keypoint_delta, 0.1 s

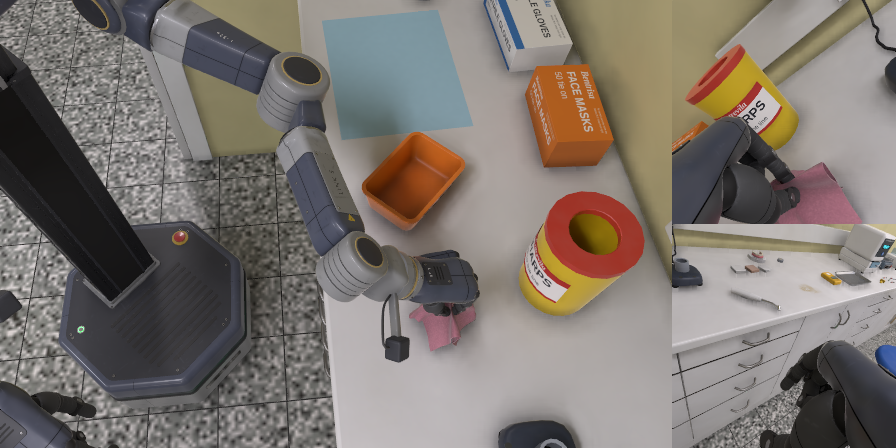R -290 727 120, 32 93 16, 64 -8 -76, 28, tips 15 17 124, 15 77 125, 7 44 75, -10 40 66, -22 39 59. L 169 819 309, 20 98 4, -96 21 -18, 0, tips 15 -36 125, 17 -51 125, 7 -45 63, -10 -43 56, -22 -42 51. Camera 900, -1 87 49, 100 1 0

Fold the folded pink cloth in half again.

R500500500497500504503500497t500500500m500500499r500500499l500500500 L505491502528494505527489504t502487496i502512496m500500501r500500500l500500500
